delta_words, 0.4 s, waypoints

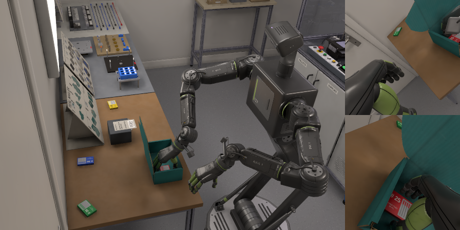R 19 1259 1239, 0 100 0, -97 0 -26, 62, tips 15 9 125, 21 86 126, 4 85 125, -12 88 121, -27 87 109. L 172 1126 1030, 2 100 0, 99 -2 10, 72, tips 15 -3 125, 21 -90 125, 4 -90 125, -12 -91 122, -27 -93 108. Base. Camera 1278, 2 60 80, 100 -4 0

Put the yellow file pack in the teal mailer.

R right 7 up 72 away 14 tipaway 0 close 1t500499500i500500500m500499500r500499501l500501500 L right 0 open 1t500500500i500500500m500500500r500500500l500500500 B500500500
